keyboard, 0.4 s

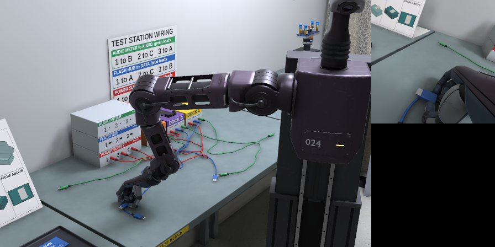R -181 791 1282, -27 89 -37, -81 0 59, 8, tips 14 26 90, 14 57 91, 5 36 62, -9 34 55, -18 32 50. Base. Camera 1642, 0 37 93, 100 -1 0

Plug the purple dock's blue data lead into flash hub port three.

> x2 thumb 0 -2 0 index 0 3 0
